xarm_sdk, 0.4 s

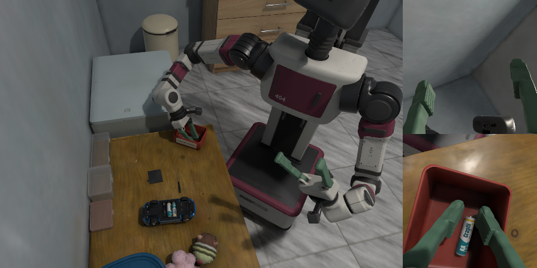R 225 -318 28, -2 52 -85, 98 18 9, 18. L 390 87 383, 18 -66 73, 22 75 62, 100. Camera 827 75 909, -56 -33 -76, -53 84 3
right.set_servo_cartesian([225.3, -318.2, 28.4, 174.1, -31.0, 103.5])
right.set_gripper_position(155)
left.set_servo_cartesian([389.6, 86.7, 382.9, 40.4, 16.2, -3.1])
left.set_gripper_position(850)

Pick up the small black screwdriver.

right.set_servo_cartesian([225.3, -318.2, 36.0, 174.1, -31.0, 103.5])
right.set_gripper_position(158)
left.set_servo_cartesian([389.7, 86.7, 382.9, 40.4, 16.2, -3.1])
